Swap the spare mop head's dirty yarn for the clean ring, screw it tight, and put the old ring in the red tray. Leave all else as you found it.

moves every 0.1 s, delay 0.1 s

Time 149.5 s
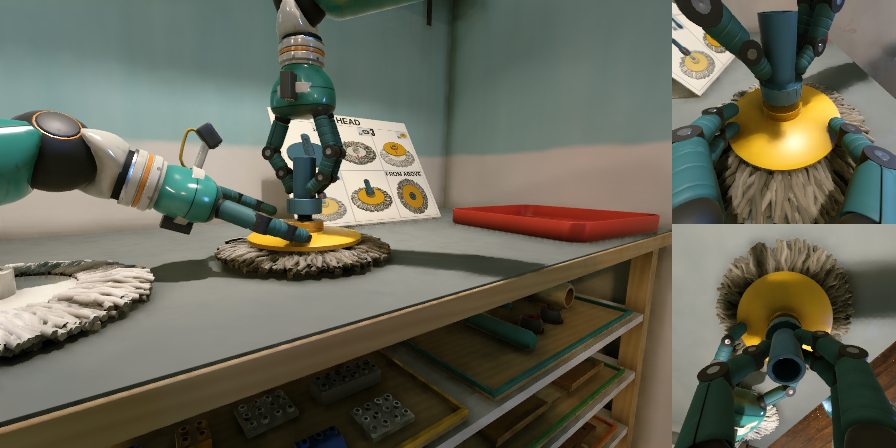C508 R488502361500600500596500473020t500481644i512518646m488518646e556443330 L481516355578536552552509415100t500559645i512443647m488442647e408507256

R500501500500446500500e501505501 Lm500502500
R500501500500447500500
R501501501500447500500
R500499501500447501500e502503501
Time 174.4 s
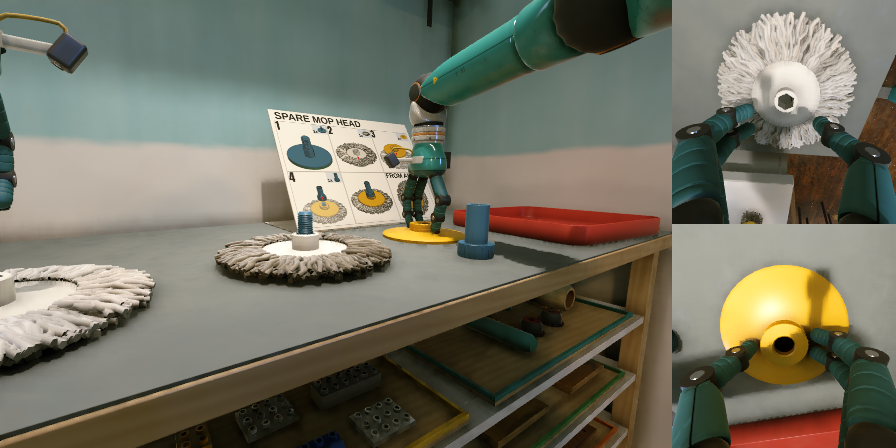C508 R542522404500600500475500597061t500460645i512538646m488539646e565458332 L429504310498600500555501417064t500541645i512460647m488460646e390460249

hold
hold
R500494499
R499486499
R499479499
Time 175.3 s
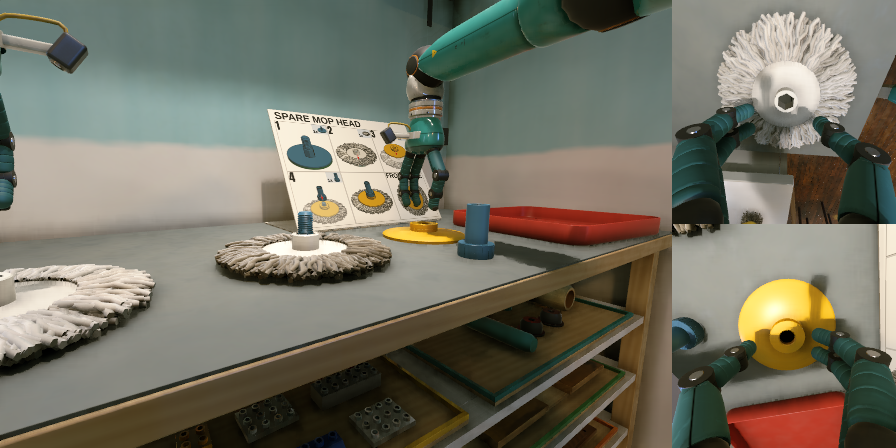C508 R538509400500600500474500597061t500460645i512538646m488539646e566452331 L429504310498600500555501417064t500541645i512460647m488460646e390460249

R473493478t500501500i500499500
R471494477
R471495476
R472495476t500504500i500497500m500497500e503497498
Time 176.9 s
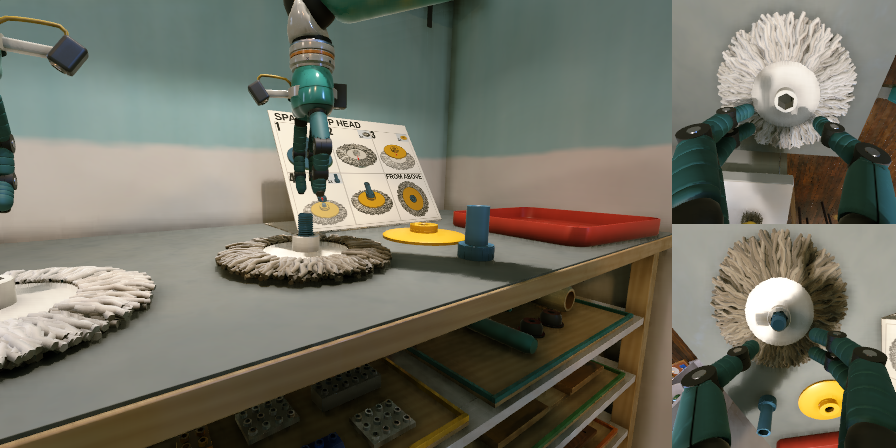C508 R490504361500600500474500597055t500464645i512535647m488535646e558444329 L429504310498600500555501417064t500541645i512460647m488460646e390460249

R497522496
R500519499e502510503
R500513500
R500507501
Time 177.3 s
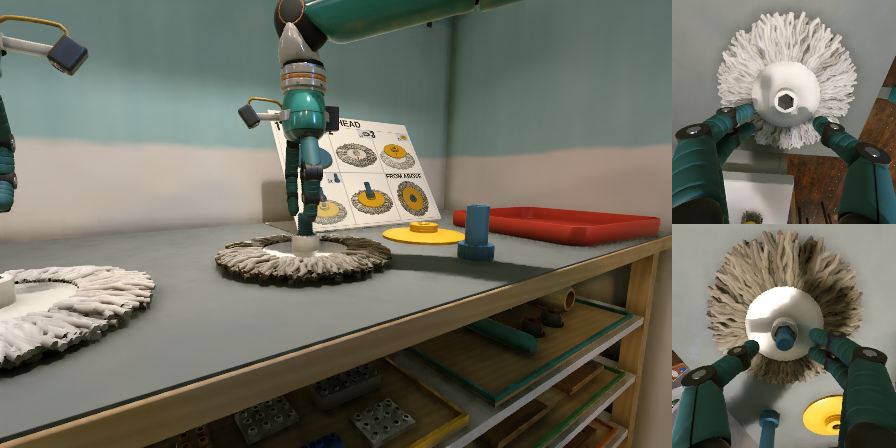C508 R489511360500600500474500597055t500464645i512535647m488535646e557447330 L429504310498600500555501417064t500541645i512460647m488460646e390460249

hold
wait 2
R500501500m500499500 L500503500t500499500i500501500m500501500
R501503500 L500506500
R501505499 L500510500t500495500i500504500m500504500
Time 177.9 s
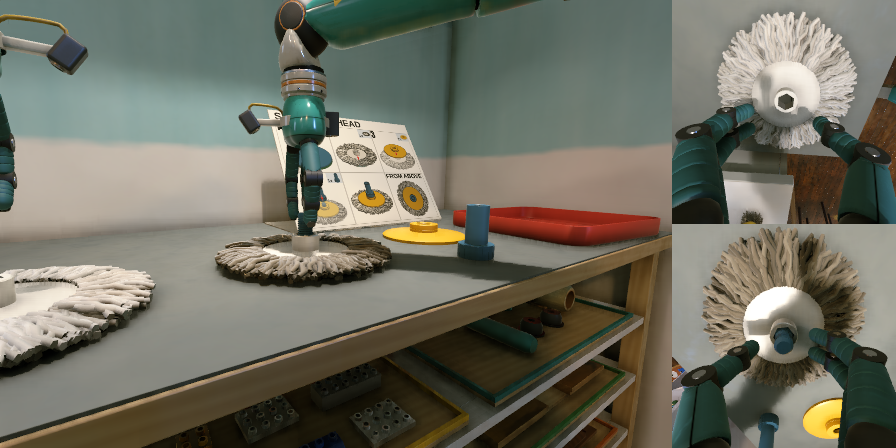C508 R489512360500600500474500597054t500464645i512535647m488535646e557447330 L429505310498600500555501417064t500541645i512460647m488460646e390460249

R501506499 L500513500500500499500t500497500i500503500m500503500
R500506500 L500515500t500493499i500506499m500506499
R500507500 L500516500t500499500i500502500m500502500
R500507500 L500516500t500495500i500504500m500504500
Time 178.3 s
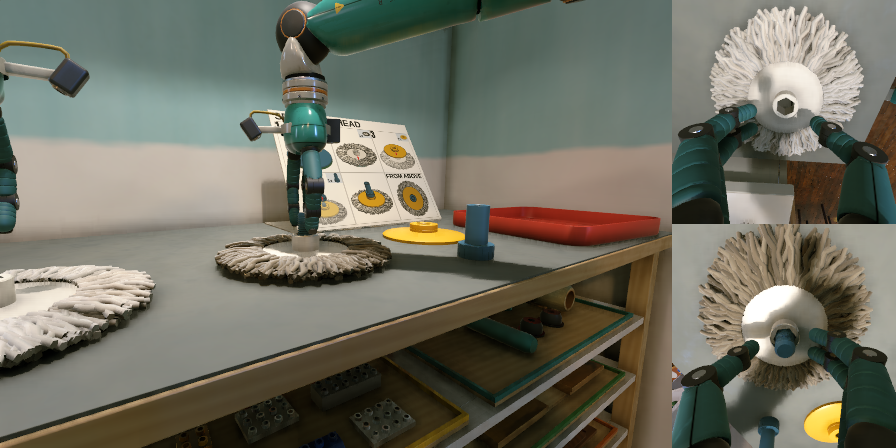C508 R489515360500600500474500597054t500464645i512535647m488535646e557448331 L429510310499600500555501417055t500536645i512464646m488464646e389464249

R501507500 L500516500500500499500t500500501i500500501m500500501
R501506500 L500514500
R500506499 L499512500t500502500
R500504499 L500509500
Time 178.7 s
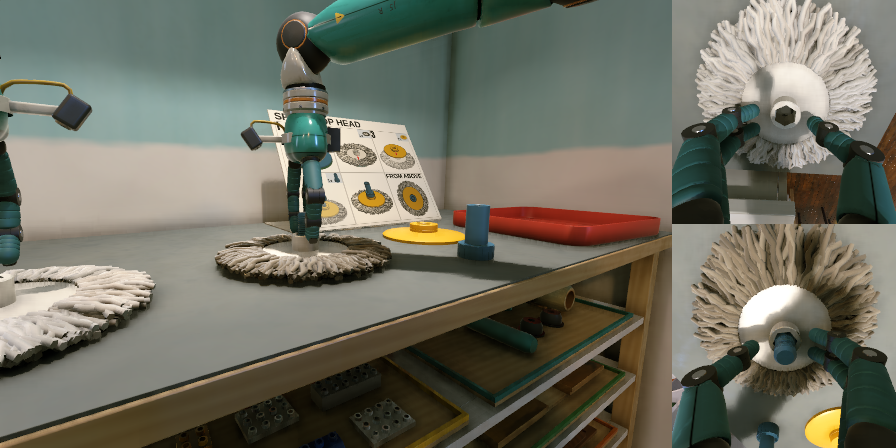C508 R490518360500600500474500597054t500464645i512535647m488535646e557448331 L429517310499600500555500417053t500535646i512465647m488465647e388467248

R500503500 L500507500
L500503500
hold
Lm500501500
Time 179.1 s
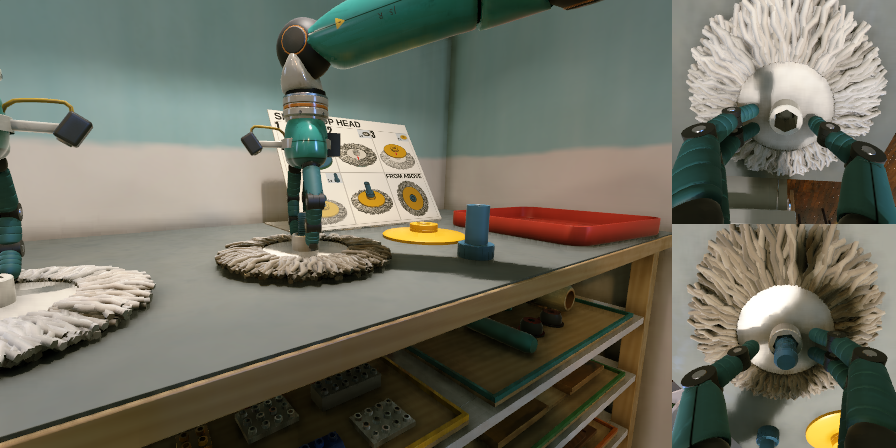C508 R490519360500600500474500597054t500464645i512535647m488535646e557449331 L429519310499600500555500417054t500536645i512465647m488465647e388468248

hold
L500500500
R500502500 L500502500
R500504500 L501504499
R500504500 L501505499
R500502500 L501504499
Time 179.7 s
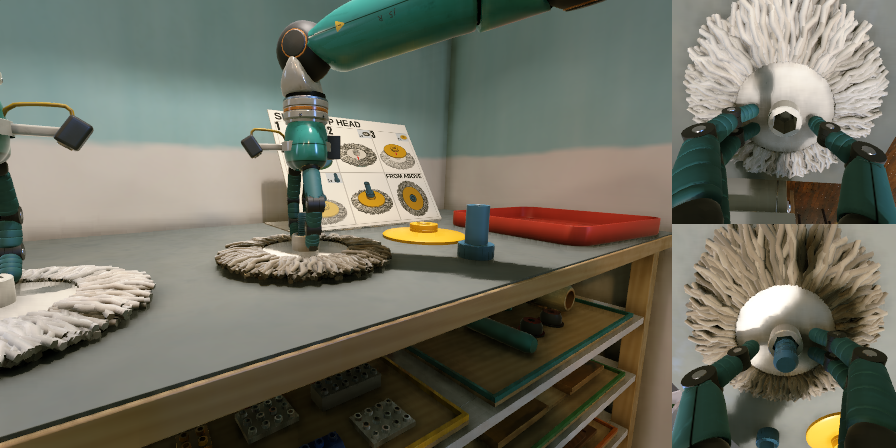C508 R490520360500600500474500597054t500464645i512535647m488535646e557449331 L429520310499600500555500417054t500536645i512465647m488465647e388469248

R500502500
L500501500
L500501500
R500500500
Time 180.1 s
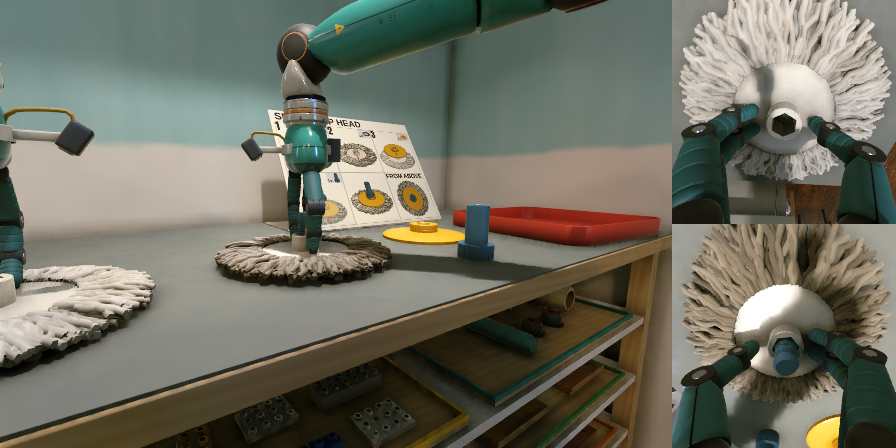C508 R490521360500600500474500597054t500464645i512535647m488535646e557449331 L429521310499600500555501417054t500536645i512465647m488465647e388469248

hold
Li500501500
Rt500504500i500496500m500496500 Lt500496500i500505500m500505500
Rt500505500i500495500m500495500 Lt500495500
Rt500505500i500495500 Lt500495500i500506500m500506500
Rt500505500i500495500m500495500 Lt500495500i500506500m500506500
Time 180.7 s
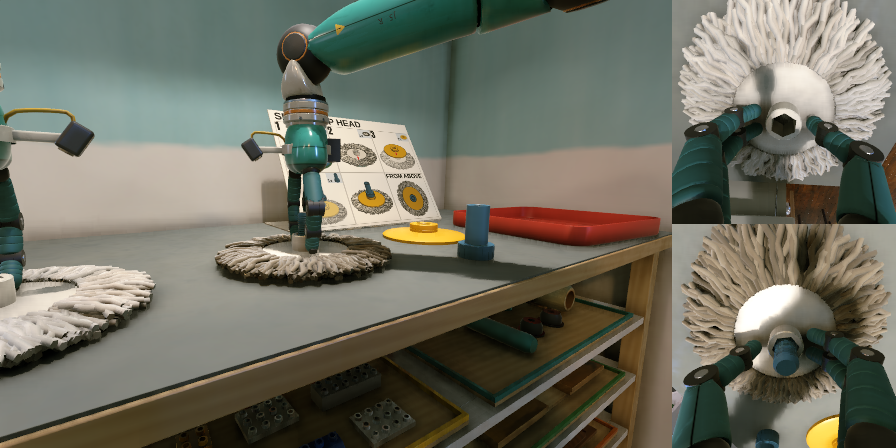C508 R490521360500600500474500597046t500468645i512531647m488531647e557449331 L429521310499600500555501417046t500532645i512468647m488469647e388469248

Rt500505500i500495500m500495500 Lt500495500i500506500m500506500
Rt500505500i500495500m500495500 Lt500495500i500506500m500506500
Rt500505500i500495500m500495500 Lt500495500i500506500m500506500
Rt500505500i500495500m500495500 Lt500495500i500506500m500506500
